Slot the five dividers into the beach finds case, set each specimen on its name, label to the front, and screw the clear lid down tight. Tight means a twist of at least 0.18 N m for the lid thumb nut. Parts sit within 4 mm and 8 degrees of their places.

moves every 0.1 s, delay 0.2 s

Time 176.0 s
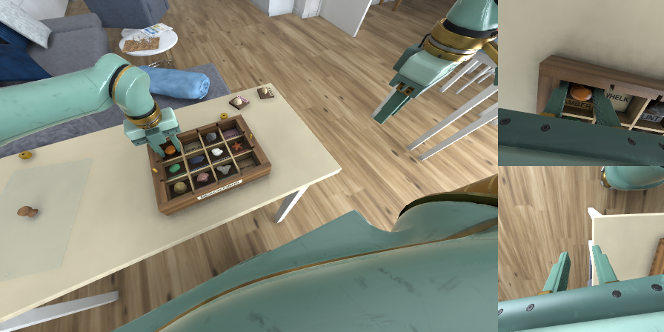C560 R580567318500600500417500444035e634533276 L447603320500600500591500541038e400537265

L500490500
L500485499
L500483499
L498479497500494500500
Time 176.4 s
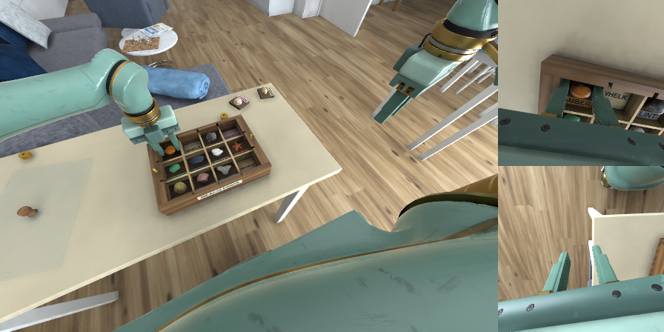C560 R580567318500600500417500444035e634533276 L447600320500600500591500541036e400535264

L494474494500483500500
L483472485500471500496
L469475473500460500500
L458481463500453500500e462500458
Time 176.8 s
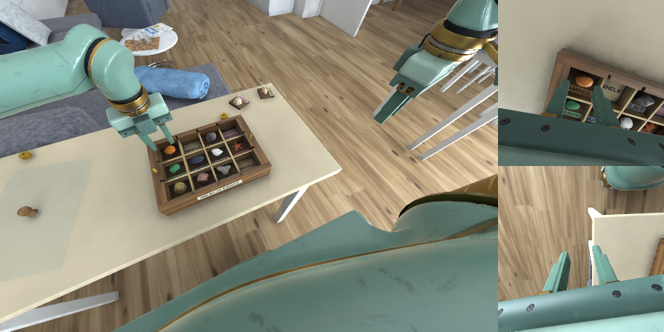C560 R580567318500600500417500444035e634533276 L443590317500600500579500561033e396529261

L452489458500449500500
L450496456500448500500
L451499456500449500500
L450500455499448500500
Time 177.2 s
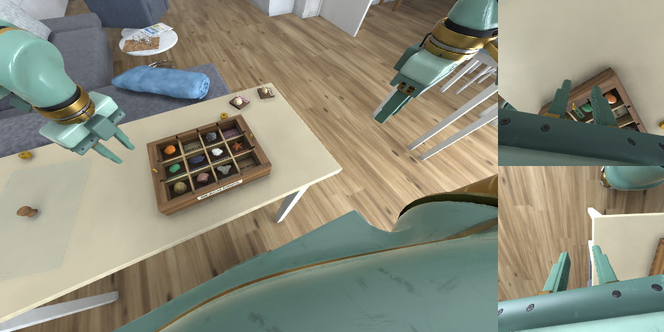C560 R580567318500600500417500444035e635533276 L424584301500600501520499598031e381530241

L450500456499448500500
L450501456499448500500
L450501456500449500500
L450500455499449500500
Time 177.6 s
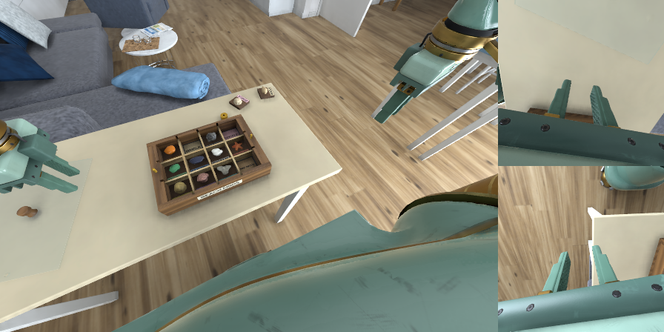C560 R580567318500600500417500444035e635533276 L403584283500600501447499585031e372533216

L450500455499448500500
L450500456499448500500
L450500456500448500500
L450500456500448501500
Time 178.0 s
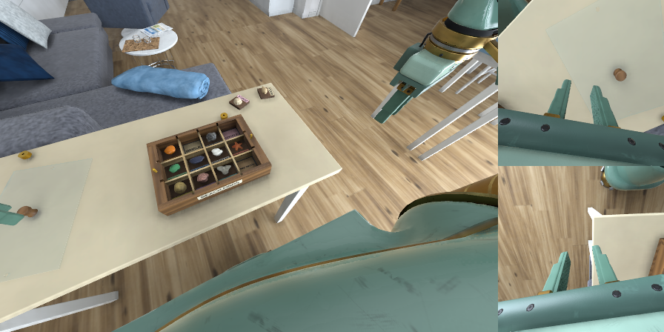C560 R580567318500600500417500444035e635533276 L382584265501600501403500526031e372535192

L450501455499448501500
L449501455499448500500
L449501456499449500500
L450502457499449501500
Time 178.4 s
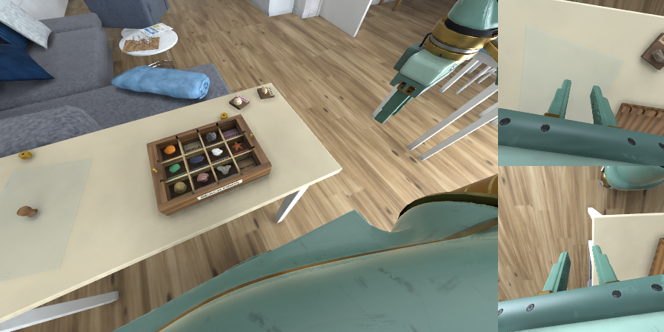C560 R580567318500600500417500444035e635533276 L361584247501600501412501452031e376535175

L452505458499450501500e507503482
L458510462500455501500
L466516469500462501500
L476520479499470501500
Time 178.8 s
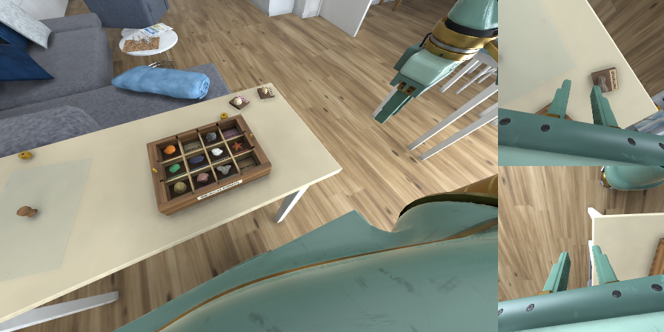C560 R580566318500600500417500444035e635533276 L341586230501600501465501406031e379535168

L486520488499477501500
L494516494500485501500
L498508497
hold
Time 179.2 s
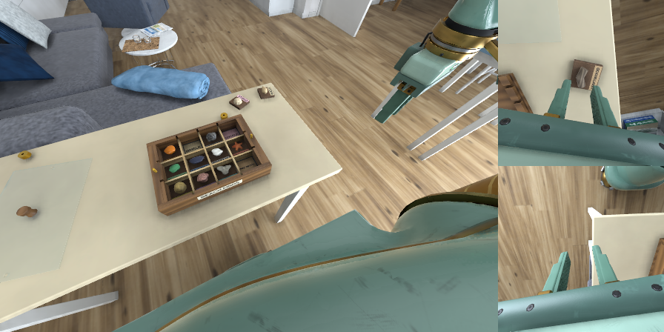C560 R580566318500600500417500444035e635533276 L334594224500600500500500400031e380536167

hold
L500510500499500500500
L501520500
L501522500
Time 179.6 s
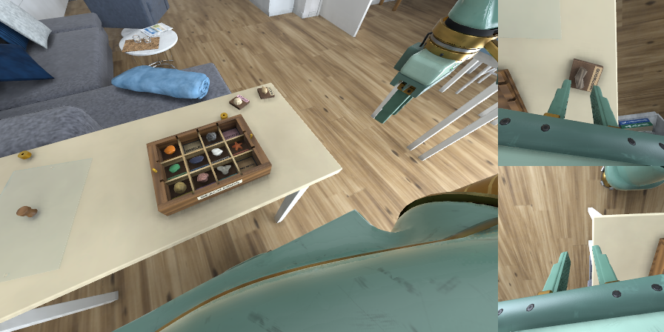C560 R580566318500600500417500444035e634533276 L334596224500600500501500400031e380536167

L501518500
L501513500
L500510500
hold
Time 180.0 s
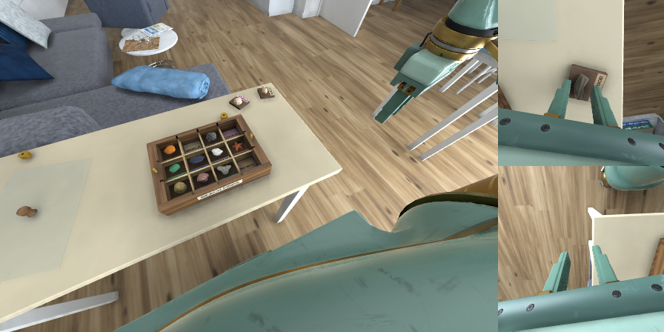C560 R580566318500600500417500444035e635533276 L334604224500600499501499400031e379536168

hold
hold
L500500500500499500469
hold
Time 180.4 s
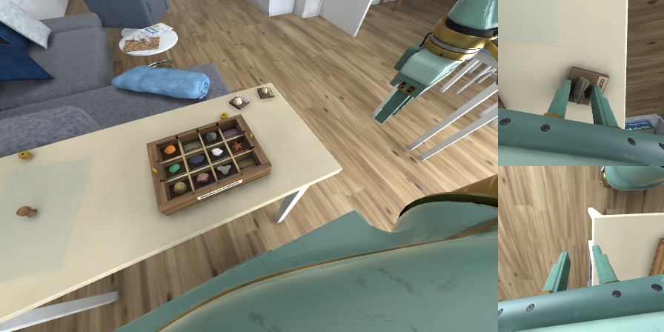C560 R580566318500600500417500444035e635533276 L334606224500600499501499400031e379536169

L500500499500500500500
hold
L500497499
L500493500
L500485500
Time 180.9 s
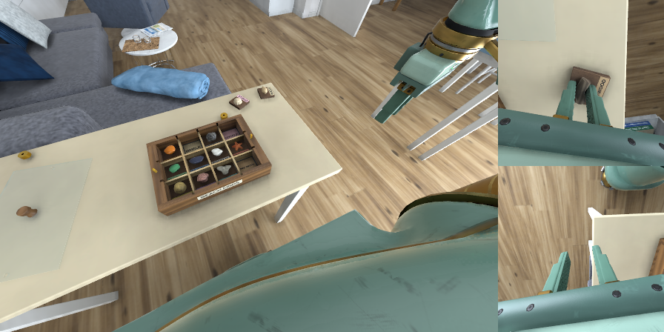C560 R580566318500600500417500444035e635533276 L334605224500600499502499400018e379536168

L501478500
L501479500
L500489500
hold
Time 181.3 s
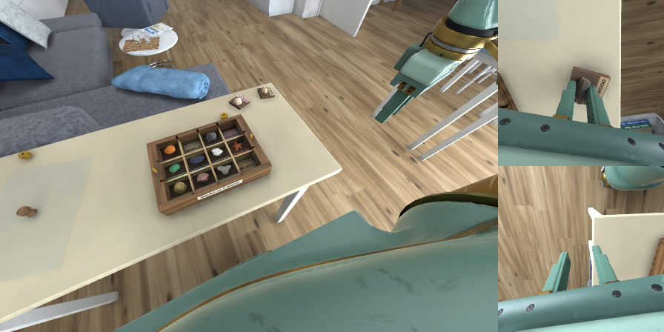C560 R580566318500600500417500444035e634533276 L334598224500600500502500400018e380535167

L500500500
hold
L504491501
L508477504500499500500e501501497
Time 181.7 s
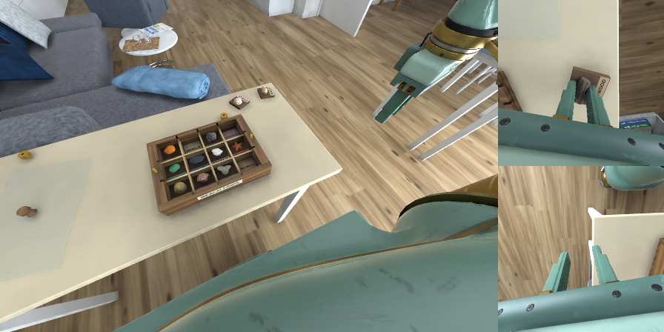C560 R580566318500600500417500444035e635533276 L334597224500600499502499400018e380535168

L521470511500497500500e502502496
L538472520500496500500
L552480527500496500500
L559489531500496499500
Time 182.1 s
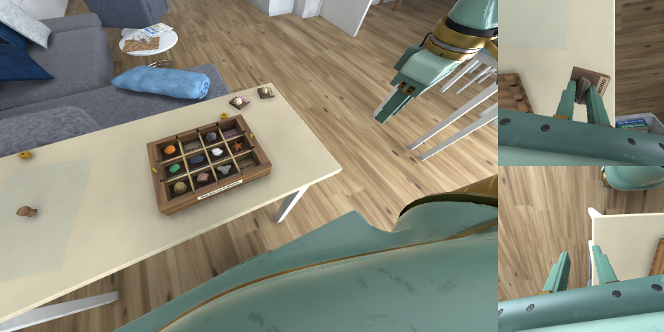C560 R580566318500600500417500444035e635533276 L343587229499600500505500400018e381536166

L562496533500495499500
L562499533500495499500
L562499532501495499500
L563500532501496499500
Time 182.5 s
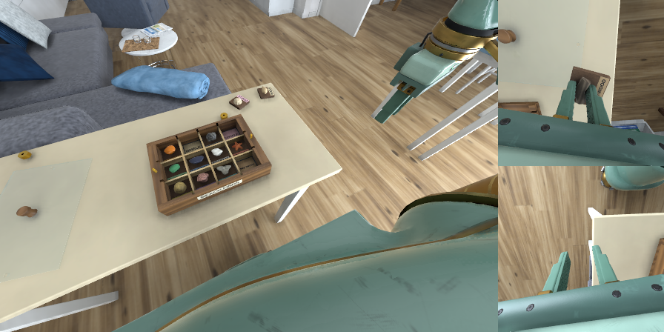C560 R580566318500600500417500444035e635533276 L368584242499600499512499401018e378535170

L563500532500496499500
L563500533500496499500
L562500533500495499500e487495555
L562500533501495498500
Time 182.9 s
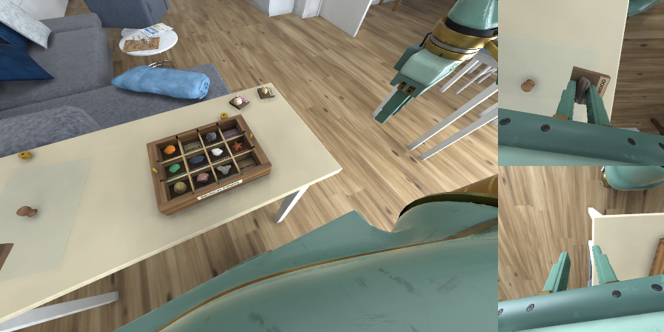C560 R580566318500600500417500444035e635533276 L394584255499600499518500402018e373535186

L562499532501496499500
L563500532500496499500
L563500533500495499500
L563500533501495499500
